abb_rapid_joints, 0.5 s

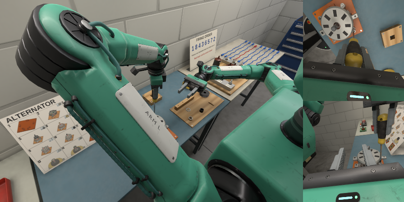R joints 67 58 -75 121 -20 41 96, 435 -64 238, -21 98 -5, 98 21 0, 42. L joints 136 18 -128 106 -48 64 123, 513 58 241, -1 -1 -100, 86 -50 -1, 31. Torso joints 637. Base. Camera 112 369 700, 57 -41 -71, -58 -82 1
T_ROB_R: MoveAbsJ [66.9,58.4,-75.3,121.3,-19.7,41.3,96.2], vmax, fine, tool0;
T_ROB_R: g_MoveTo 42.4;
T_ROB_L: MoveAbsJ [136.2,17.8,-127.9,106.2,-48.5,64.2,123.0], vmax, fine, tool0;
T_ROB_L: g_MoveTo 31.4;
Set_torso [637.3];
Set_base [0.0,0.0,0.0];

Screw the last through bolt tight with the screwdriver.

T_ROB_R: MoveAbsJ [67.0,58.4,-75.3,121.3,-19.6,41.4,96.4], vmax, fine, tool0;
T_ROB_L: MoveAbsJ [128.9,21.8,-119.4,106.0,-56.5,70.8,78.8], vmax, fine, tool0;
T_ROB_L: g_MoveTo 0.4;
Set_torso [636.1];
Set_base [0.0,-0.1,0.0];
